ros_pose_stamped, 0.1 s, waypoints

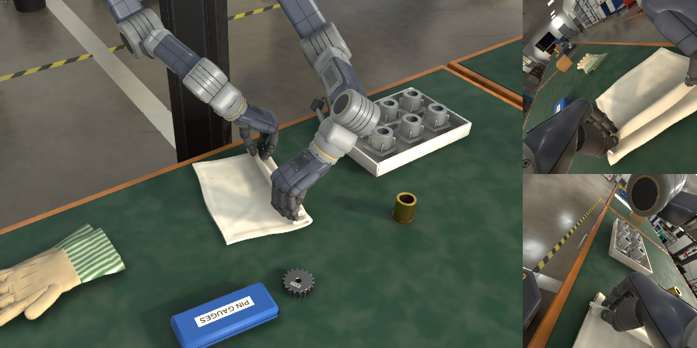R 303 271 31, 0 0 -100, -52 86 0, 0, tips 15 36 125, 22 51 126, 4 50 126, -13 48 122, -28 50 110. L 478 372 31, 0 0 -100, -52 86 0, 0, tips 14 -36 125, 20 -52 126, 3 -51 126, -13 -48 122, -27 -50 110. Camera 1316 491 797, -76 -16 -63, -21 98 0
right_pose: {position: {x: 0.3028, y: 0.2711, z: 0.0306}, orientation: {x: 0.268, y: -0.963, z: -0.001, w: 0.002}}
right_gripper: {position: 0.0002}
right_thumb: {thumb_x: 0.0150, thumb_y: 0.0358, thumb_z: 0.1249}
right_index: {index_x: 0.0217, index_y: 0.0514, index_z: 0.1260}
right_middle: {middle_x: 0.0038, middle_y: 0.0504, middle_z: 0.1260}
right_ring: {ring_x: -0.0128, ring_y: 0.0481, ring_z: 0.1221}
right_little: {little_x: -0.0279, little_y: 0.0500, little_z: 0.1095}
left_pose: {position: {x: 0.4781, y: 0.3724, z: 0.0306}, orientation: {x: -0.268, y: 0.964, z: 0.000, w: 0.001}}
left_gripper: {position: 0.0001}
left_thumb: {thumb_x: 0.0145, thumb_y: -0.0365, thumb_z: 0.1249}
left_index: {index_x: 0.0205, index_y: -0.0520, index_z: 0.1260}
left_middle: {middle_x: 0.0034, middle_y: -0.0512, middle_z: 0.1255}
left_ring: {ring_x: -0.0127, ring_y: -0.0483, ring_z: 0.1219}
left_little: {little_x: -0.0272, little_y: -0.0499, little_z: 0.1096}

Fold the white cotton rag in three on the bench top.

right_pose: {position: {x: 0.3028, y: 0.2710, z: 0.0306}, orientation: {x: 0.268, y: -0.964, z: -0.001, w: 0.002}}
right_gripper: {position: 0.0299}
right_thumb: {thumb_x: 0.0149, thumb_y: 0.0221, thumb_z: 0.1244}
right_index: {index_x: 0.0206, index_y: 0.0702, index_z: 0.1263}
right_middle: {middle_x: 0.0037, middle_y: 0.0712, middle_z: 0.1254}
right_ring: {ring_x: -0.0128, ring_y: 0.0691, ring_z: 0.1221}
right_little: {little_x: -0.0289, little_y: 0.0690, little_z: 0.1095}
left_pose: {position: {x: 0.4775, y: 0.3725, z: 0.0318}, orientation: {x: -0.268, y: 0.963, z: -0.008, w: 0.002}}
left_gripper: {position: 0.0315}
left_thumb: {thumb_x: 0.0149, thumb_y: -0.0219, thumb_z: 0.1242}
left_index: {index_x: 0.0209, index_y: -0.0702, index_z: 0.1263}
left_middle: {middle_x: 0.0044, middle_y: -0.0692, middle_z: 0.1255}
left_ring: {ring_x: -0.0131, ring_y: -0.0676, ring_z: 0.1220}
left_little: {little_x: -0.0282, little_y: -0.0680, little_z: 0.1096}
